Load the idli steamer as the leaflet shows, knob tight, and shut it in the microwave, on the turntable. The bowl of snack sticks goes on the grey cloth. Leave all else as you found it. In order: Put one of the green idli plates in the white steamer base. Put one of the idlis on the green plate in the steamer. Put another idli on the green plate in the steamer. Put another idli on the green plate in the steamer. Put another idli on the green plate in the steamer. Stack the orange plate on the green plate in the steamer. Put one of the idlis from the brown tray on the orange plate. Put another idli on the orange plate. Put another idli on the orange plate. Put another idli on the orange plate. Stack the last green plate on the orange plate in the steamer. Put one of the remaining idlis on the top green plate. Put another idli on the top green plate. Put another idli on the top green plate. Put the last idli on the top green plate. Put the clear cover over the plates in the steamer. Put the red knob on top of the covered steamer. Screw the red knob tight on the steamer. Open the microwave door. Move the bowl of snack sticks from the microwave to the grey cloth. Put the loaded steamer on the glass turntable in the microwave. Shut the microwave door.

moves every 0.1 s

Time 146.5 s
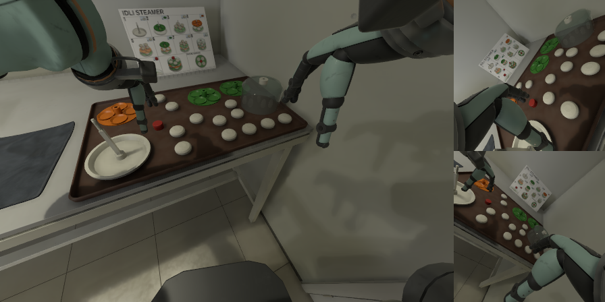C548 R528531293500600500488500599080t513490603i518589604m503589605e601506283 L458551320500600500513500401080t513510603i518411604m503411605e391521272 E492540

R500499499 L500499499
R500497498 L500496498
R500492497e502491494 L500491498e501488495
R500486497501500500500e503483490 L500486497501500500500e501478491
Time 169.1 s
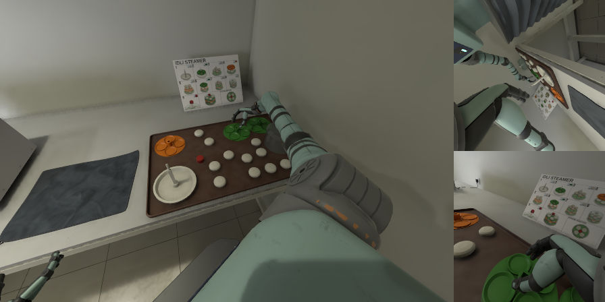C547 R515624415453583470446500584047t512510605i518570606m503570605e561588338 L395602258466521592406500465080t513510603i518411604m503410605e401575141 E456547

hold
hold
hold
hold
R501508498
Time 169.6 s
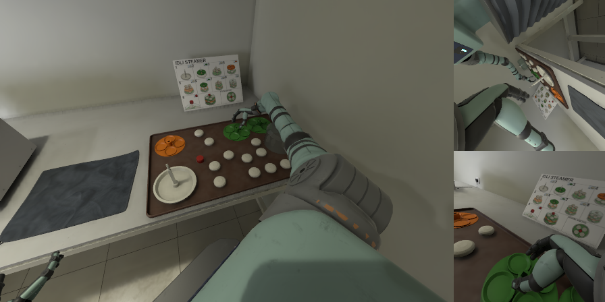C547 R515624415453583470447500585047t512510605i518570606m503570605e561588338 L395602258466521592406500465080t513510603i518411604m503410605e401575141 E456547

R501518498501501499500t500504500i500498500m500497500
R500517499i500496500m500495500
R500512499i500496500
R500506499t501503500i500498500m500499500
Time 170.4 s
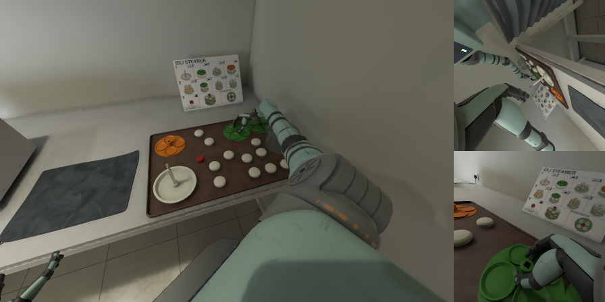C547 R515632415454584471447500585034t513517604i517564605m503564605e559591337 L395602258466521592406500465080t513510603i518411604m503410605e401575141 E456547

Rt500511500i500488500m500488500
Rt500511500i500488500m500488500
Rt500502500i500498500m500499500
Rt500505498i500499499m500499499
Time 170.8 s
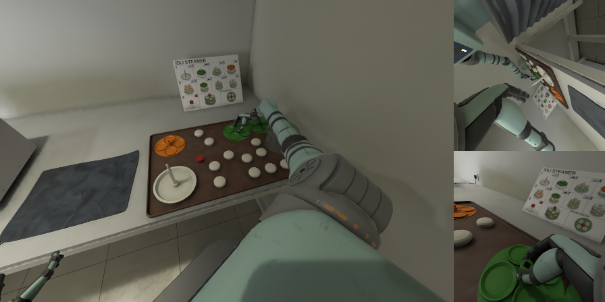C547 R515632415454584471447500585018t513523605i518553606m503555606e559591337 L395602258466521592406500465080t513510603i518411604m503410605e401575141 E456547

Rt501511496i500496498m500498498
Rt501510497
Rt500508498i500495498m501495498
hold
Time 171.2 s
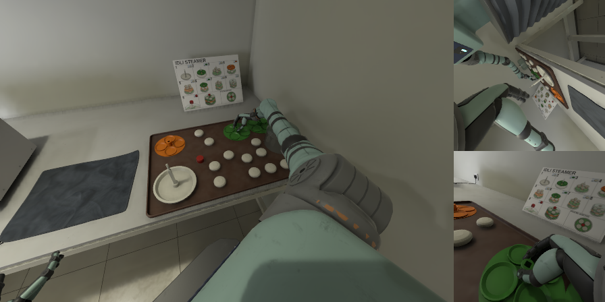C547 R515632415454584471447500585017t513525604i518553605m503556605e559591337 L395602258466521592406500465080t513510603i518411604m503410605e401575141 E456547

hold
R500487498i500496499
R498477494
R490474485
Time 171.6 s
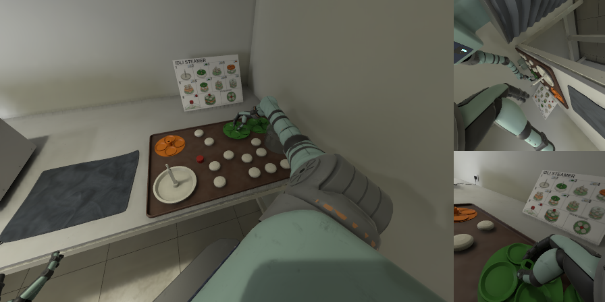C547 R514628414454584472447500585016t513525604i518552604m504556605e561591336 L395602258466521592406500465080t513510603i518411604m503410605e401575141 E456547

R481474475500501501500t501510498i499495499m500495499e518510486
R474476465t501511497i499494499m500494499e519512483
R470478459500501501500i499494498m500494498e518510483
R468477457499501501500t501512497i500493498m500493498e515506487
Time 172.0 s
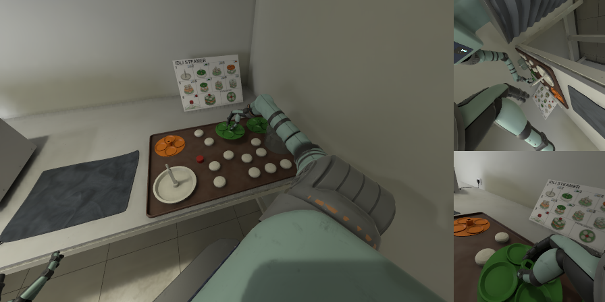C547 R503618401454584473449499586015t513525604i517552605m504555606e570595329 L395602258466521592406500465080t513510603i518411604m503410605e401575141 E456547

R467476458499501501500
R467477460499501501500
R467478461499501501500
R466479461e496500503
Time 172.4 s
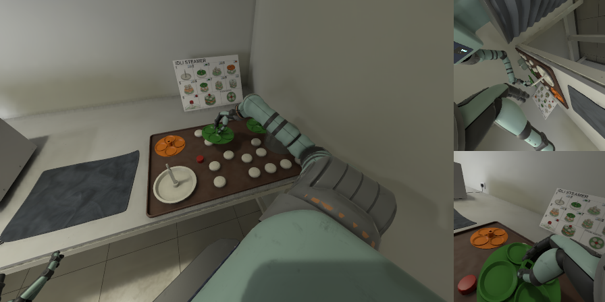C547 R491610385453584474451500587015t513526604i518551605m503555606e573595327 L395602259466521592406500465080t513510603i518411604m503410605e401575141 E456547

R465480460499501500500e491501505
R466480460e489499507
R469479461500501501500t501513496m500491497e487498509
R469479462500501501500e482497511
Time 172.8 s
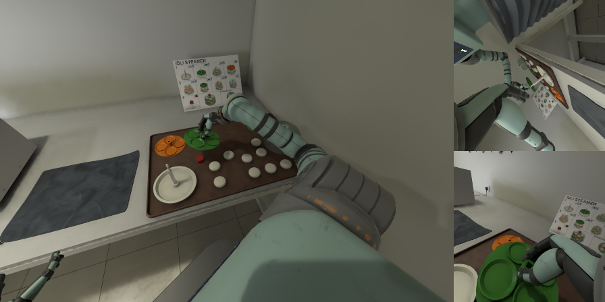C547 R474600366452584475453500588014t513526604i518550604m503555606e569595330 L395603259466521592406500465080t513510603i518411604m503410605e401575141 E456547

R467480463e475496514
R468482462499501500500e471496514
R469486460e469499512
R471491457500501501500e467502508
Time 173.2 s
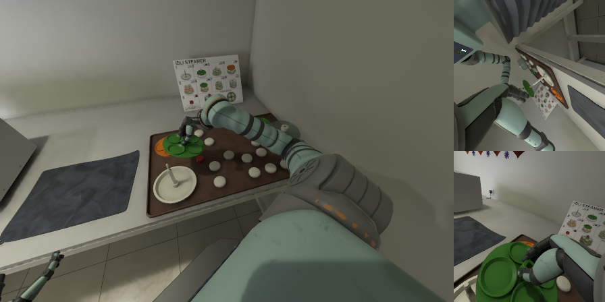C547 R461594351452584475455500589013t514527604i518549604m502555606e556594336 L395603259466521592406500465080t513510603i518411604m503410605e401575141 E456547

R473497455500501501500e466505504
R479501461500501500500e470507500
R486504470t499510497i499495499m501491496
R493504483t500504499m501499500
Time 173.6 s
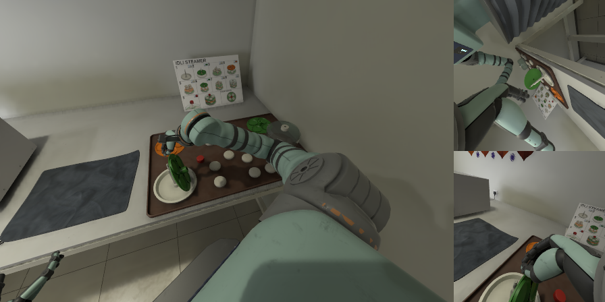C547 R449594333451584477456499590000t514537601i518546603m503547603e544596337 L395603259466521592406500465080t513510603i518411604m503410605e401575141 E456547

R498502493t500503499i500496499m500500501
R503497502500500500500t499493503i500504502m500504503
Rt500498501i500501500m500501501
Rt501504499i500496499m500498500
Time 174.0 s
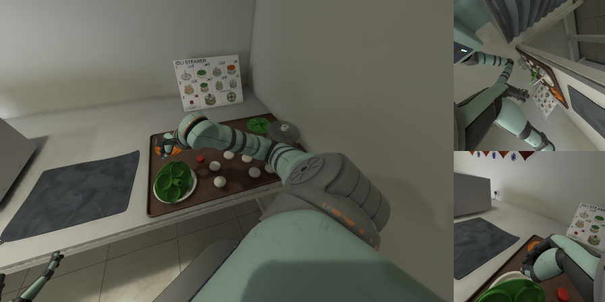C547 R449595332451584477456499590002t513533603i517547605m504549605e543597337 L395603259466521592406500465080t513510603i518411604m503410605e401575141 E456547

Rt501509497i500493498m500496499
hold
R502499499501499500500t499489502i500508501m500507501
R503498500502495498500t500482502i500514501m500514501
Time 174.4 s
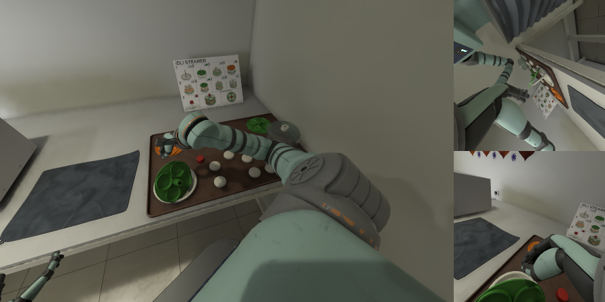C547 R449595332452584477456499590000t513536602i518546604m504547604e543597337 L395603259466521592406500465080t513510603i518411604m503410605e401575141 E456547

R503498500504491495500t500478502i500519501m500515501
R503498499505488494500t500480501i500519501m500516501
R503498499506486493500m500512500
R503497499507486493500i500506500m500508500
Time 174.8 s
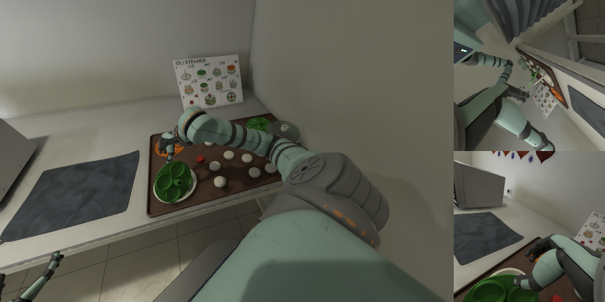C547 R450595331464590476441497581042t513512605i518568606m503566606e543592339 L395603259466521592406500465080t513510603i518411604m503410605e401575141 E456547

R504497499507486494500
R504498499507486495500
R503497499508486495500
R503497499509486495500
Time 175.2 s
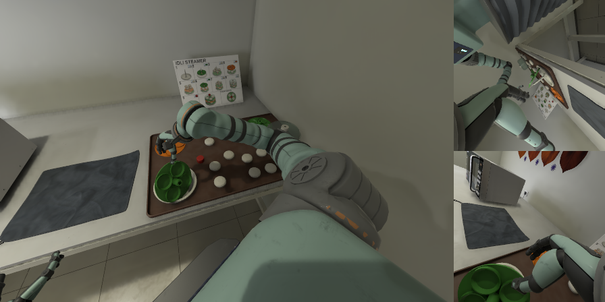C547 R451594331477595481425495565047t513509604i518569605m503569605e544588342 L395603259466521592406500465080t513510603i518411604m503410605e401575141 E456547

R503498499509486496500
R504497499508485497500e500498501
R504497499508485497500e500499500
R504497498509486497500
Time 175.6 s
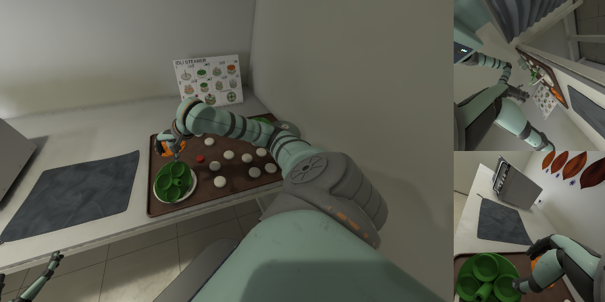C547 R453594331486598489411492546047t513509604i518569605m503569605e544587343 L395603259466521592406500465080t513510603i518411604m503410605e401575141 E456547

R504497498510486498500
R504498497509486499500
R504498497509486499500
R504498497510485500500
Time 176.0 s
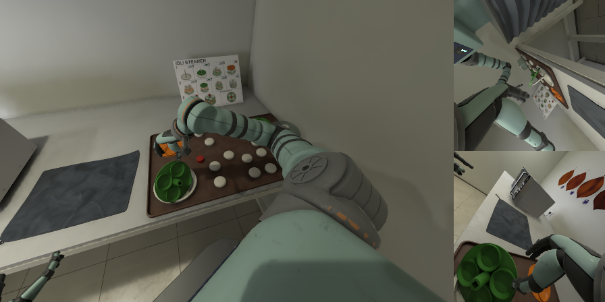C547 R454594331489599502403489524047t513509604i518569605m503569605e545586343 L395603259466521592406500465080t513510603i518411604m503410605e401576141 E456547

R505498498510485500500
R505497498509485500500
R505498498509485501500e506505497
R506499498509485502500e507508495
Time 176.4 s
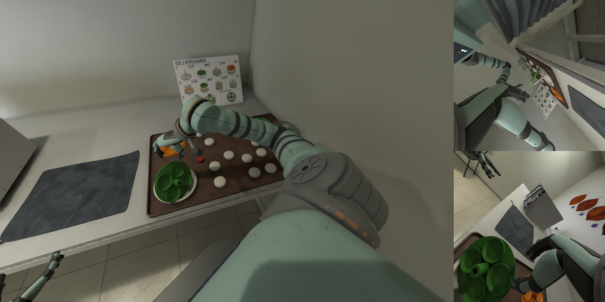C547 R455593330487598514401487499047t513509604i518569605m503569605e547587342 L395603259466521592406500465080t513510603i518411604m503410605e401576141 E456547

R506498498509486502500
R505499498509485503500
R505499498509485504500
R506499498509485504500
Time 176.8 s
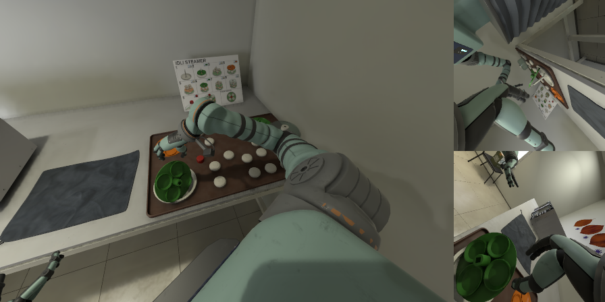C547 R457593330478595523405484474047t513509604i518569605m503569605e551590340 L395603259466521592406500465080t513510603i518411604m503410605e401575141 E456547

R507500498509485504500
R508505495508485504500e512512489
R509510491508485505500e514517485
R511516486508484506500e518520481
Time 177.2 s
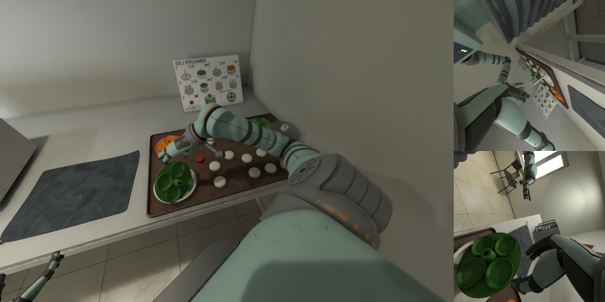C547 R459595328467590528413483453047t513509604i518569605m503569605e557595335 L395603259466521592406500465080t513510603i518411604m503410605e401576141 E456547

R513521482507484506500e520522476
R514523481507485506500
R514524481507485506500
R512525482506485506500
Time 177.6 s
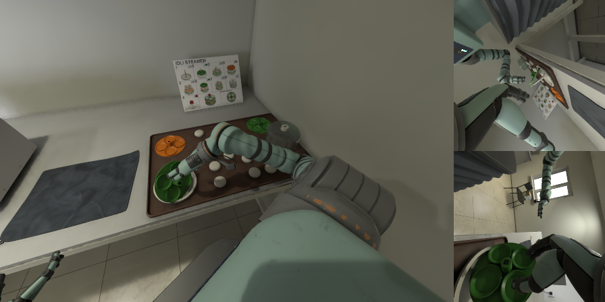C547 R465606320450582528431482430047t513509604i518569605m503569605e567604324 L395603259466521592406500465080t513510603i518411604m503410605e401575141 E456547

R508523485505487506500
R501518493503492504500
R496511499501496502500
R496505501
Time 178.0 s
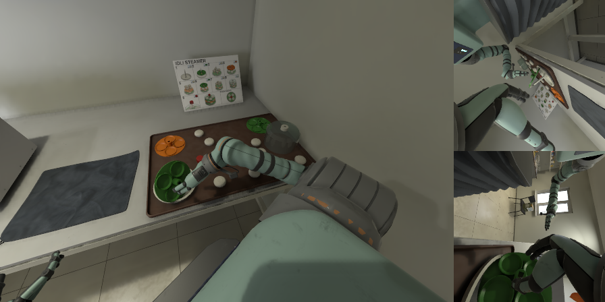C547 R465614316441577525442481420047t513509604i518569605m503569605e570608317 L395603259466521592406500465080t513510603i518411604m503410605e401575142 E456547

hold
R500499501
Re498502499
hold
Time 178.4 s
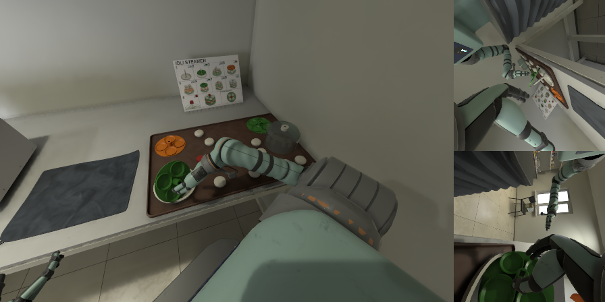C547 R465615316441577525443482420047t513509604i518569605m503569605e569609316 L395603259466521592406500465080t513510603i518411604m503410605e401575141 E456547

hold
R501498500
hold
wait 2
R489500507
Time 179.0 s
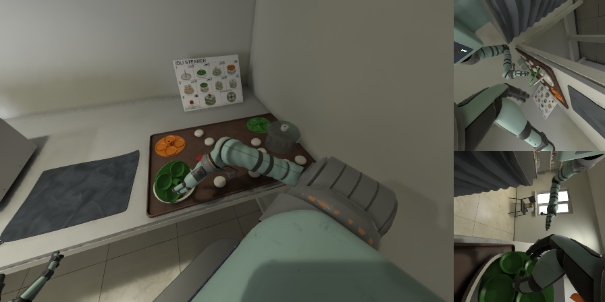C547 R465615316441577525442482420047t513509604i518569605m503569605e569609316 L395602259466521592406500465080t513510603i518411604m503410605e401575141 E456547

R478502513
R483504510
R494504504t500504500i500497500m500497500
R500503500t500503500i500499500m500499500
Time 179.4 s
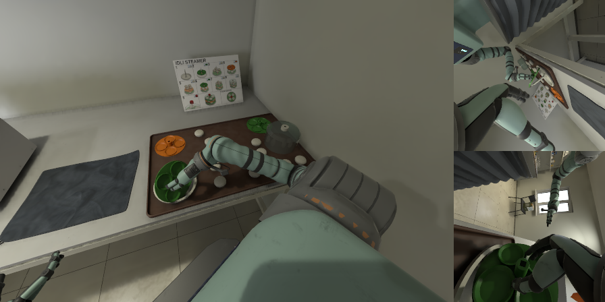C547 R458617320441577524443482420046t513510604i518569605m503569605e563609319 L395603258466521592406500465080t513510603i518411604m503410605e401575141 E456547

R502502500t500508500i500496500m500498500
Rt500501500i500499500
Rt500505500i500496500m500497500
Rt500501500i500498500
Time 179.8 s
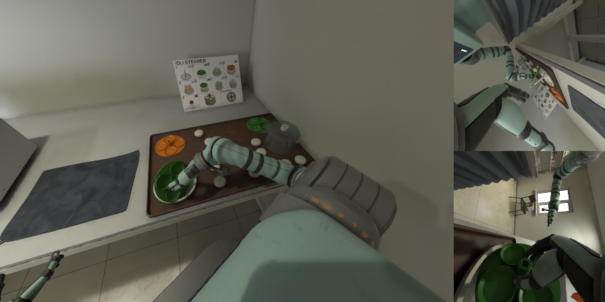C547 R458617320441577525442482420038t513515605i518565606m504566605e563610319 L395602259466521592406500465080t513510603i518411604m503410605e401575141 E456547

Rt500507500i500492500m500493500
Rt500511500i500488500m500488500
Rt500511500i500487500m500488500
Rt500507500i500494500
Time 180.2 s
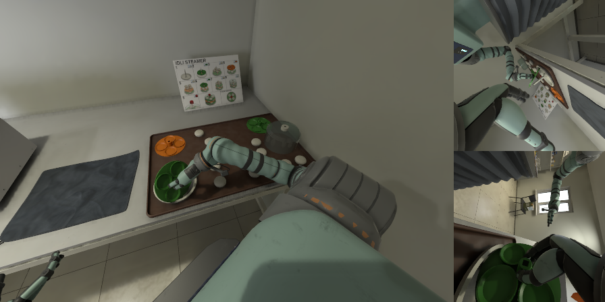C547 R458618320441577525442482420018t513523605i518555606m504555606e563610318 L395602259466521592406500465080t513510603i518411604m503410605e401575141 E456547

Rt500498500i500499500m500494500
Rt500505498i500495498m500499499
Rt501511497i500492498m500498499
Rt501515495i499491497m500498498
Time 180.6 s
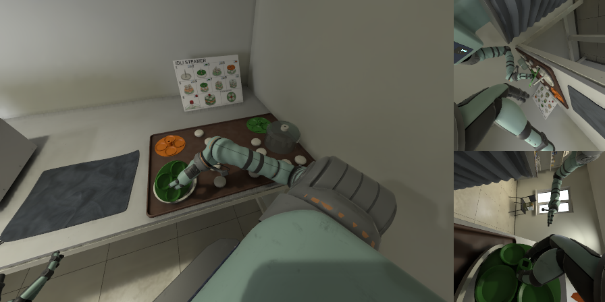C547 R458618320441577525442482420017t513523605i518553606m503554606e563610318 L395602259466521592406500465080t513510603i518411604m503410605e401575141 E456547

Rt501514496
Ri499491497m500496498
hold
Ri500490497
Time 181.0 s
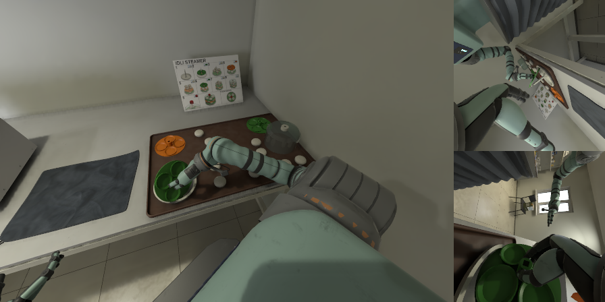C547 R458618320441577525442482420016t513524604i518553606m503554605e563610318 L395602259466521592406500465080t513510603i518411604m503410605e401575141 E456547

Rt501513496
Rt501514496
R501498499
R503492499
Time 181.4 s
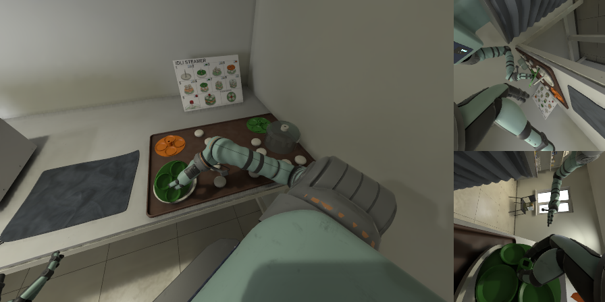C547 R458617320441577525442482420016t513524604i518553606m503554605e563610318 L395602259466521592406500465080t513510603i518411604m503410605e401575141 E456547

R504486499500500499500e499495506
R502482498498502496500
R499481496496505493500
R496481494494507491500
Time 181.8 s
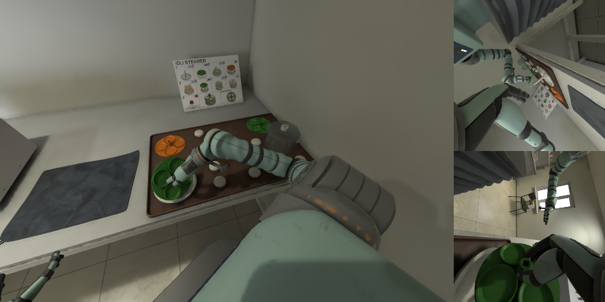C547 R459611319447581524438483423016t513524604i518553606m503554605e561606324 L395603259466521592406500465080t513510603i518411604m503410605e401575141 E456547

R494480492492508489500
R495481491491509488500
R496482491490509488500
R495481492490509488500
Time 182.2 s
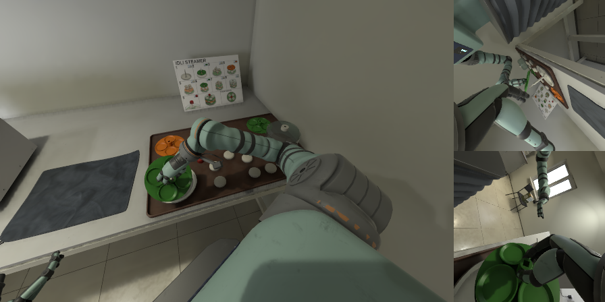C547 R457603315468593518424486436016t513524604i518553606m503554605e553597335 L395603259466521592406500465080t513510603i518411604m503410605e401575141 E456547

R494480494490509488500e475478519
R490480498489509489500e475479516
R486479502488509491500
R485478507488510492500
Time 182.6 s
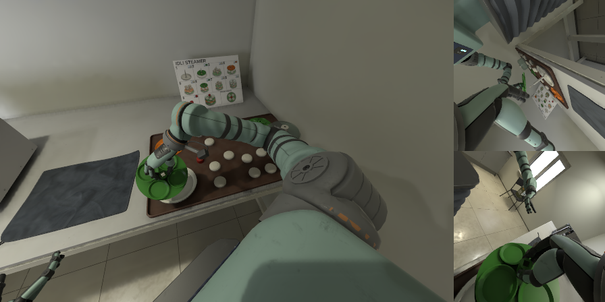C547 R452595315485599504414490450016t513525604i518553605m503554605e541587343 L395603259466521592406500465080t513510603i518411604m503410605e401576141 E456547

R485478510488510492500
R488483513487509492500
R492488514487509493500
R497495515487509494500
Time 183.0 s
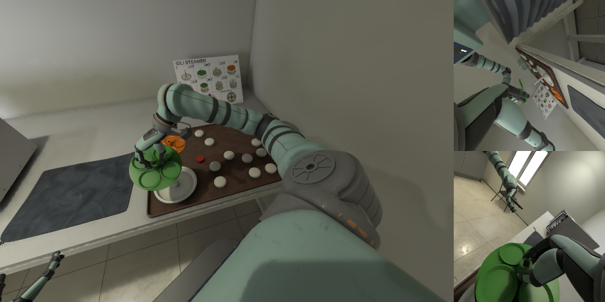C547 R447589319496599488408492463016t513525604i518553605m503554605e535578347 L395603258466521592406500465080t513510603i518411604m503410605e402576141 E456547

R502501516486509493500
R504504517486508494500
R504506518487508494500
R504508517487508494500
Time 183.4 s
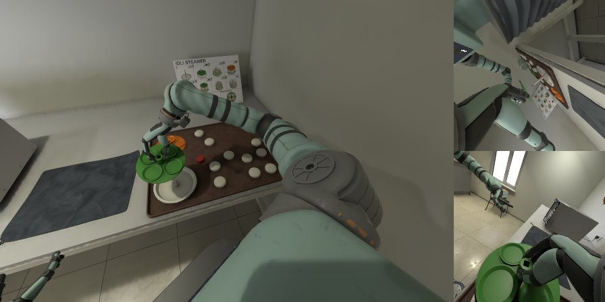C547 R448591327504593465403496478016t513525604i518553605m503554605e536577347 L395603258466521592406500465080t513510603i518411604m503410605e401576141 E456547

R505509515487507495500e504508497
R505509511490505497500
R503508506495503499500
R502504502498501499500
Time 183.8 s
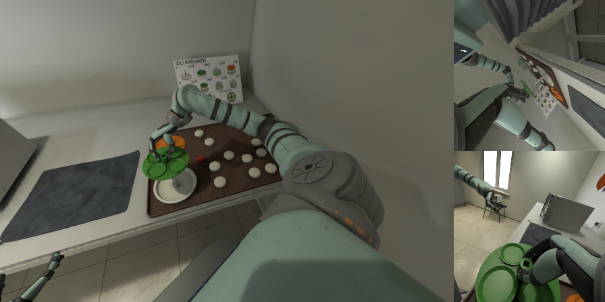C547 R449595331505588453401497485016t513525604i518553605m503554605e538581345 L395603258466521592406500465080t513510603i518411604m503410605e401576141 E456547

R501501499
hold
hold
hold
R501499500501501500500
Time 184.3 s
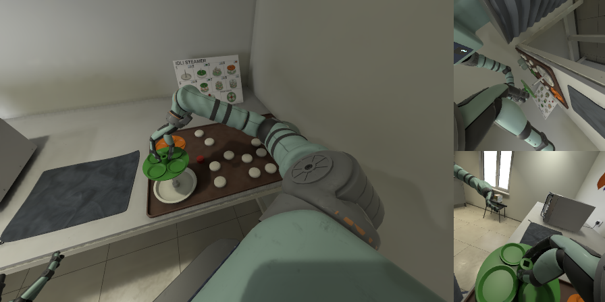C547 R449596331506588452401498485016t513525604i518553605m503554605e538581346 L395603258466521592406500465080t513510603i518411604m503410605e401576141 E456547

R501499499502501500500
R501499499502501500500
R501499499502501500500
R501501498502501500500
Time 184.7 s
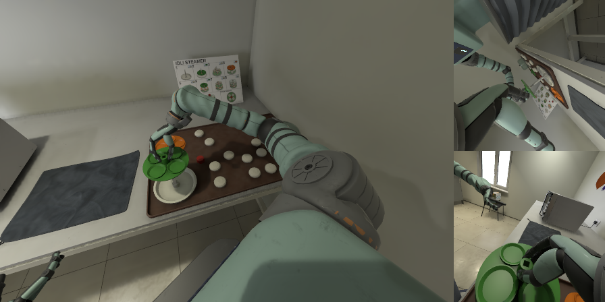C547 R449596331505589455401499486016t513525604i518553605m503554605e538581346 L395603258466521592406500465080t513510603i518411604m503410605e401576141 E456547

R501503499
R501504500
R501504500
R501504499
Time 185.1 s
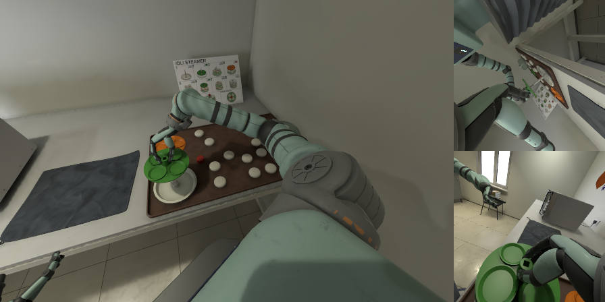C547 R449598331505589456401499487016t513525604i518553605m503554605e539582345 L395603258466521592406500465080t513510603i518411604m503410605e401576141 E456547

R501504499
R501504500
R501504500
R501504499
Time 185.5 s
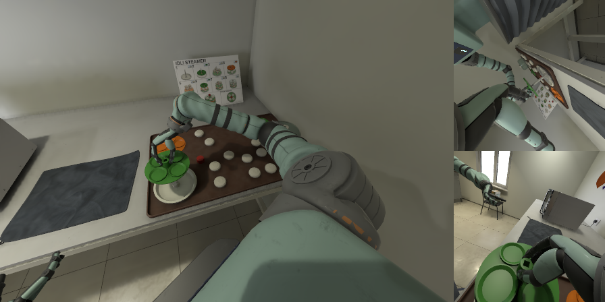C547 R449601331505589456401499487016t513525604i518553605m503554605e539583345 L395603258466521592406500465080t513510603i518411604m503410605e401576141 E456547

R502504499
R502504500
R501503500
R501504499
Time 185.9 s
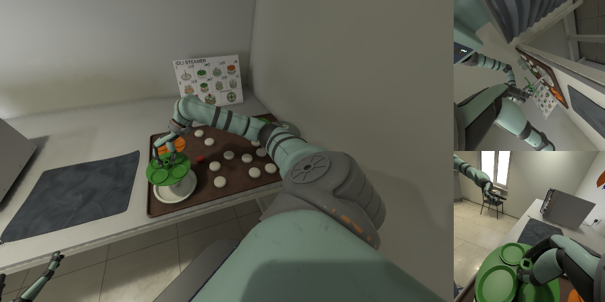C547 R449603331505589456401499487016t513525604i518553605m503554605e539584344 L395603258466521592406500465080t513510603i518411604m503410605e401576141 E456547

R501504499
R501504500
R501504500
R501504499
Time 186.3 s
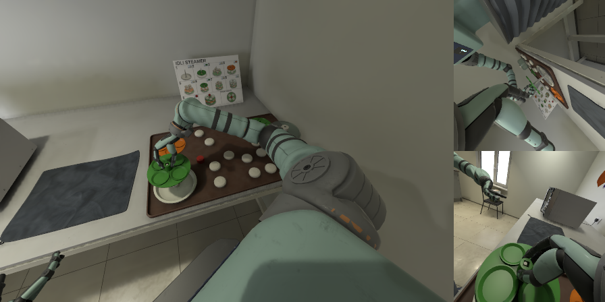C547 R449606331505589456401499487016t513525604i518553605m503554605e539586343 L395603258466521592406500465080t513510603i518411604m503410605e401576141 E456547

R501503499
hold
hold
hold
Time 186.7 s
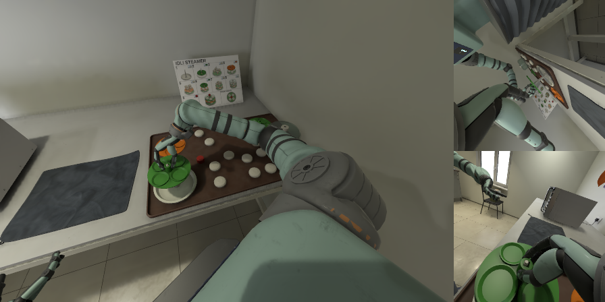C547 R449607331505589456401499487016t513525604i518553605m503554605e539586343 L395603258466521592406500465080t513510603i518411604m503410605e401576141 E456547

R501511500
R500523500
R500527500
R501527500
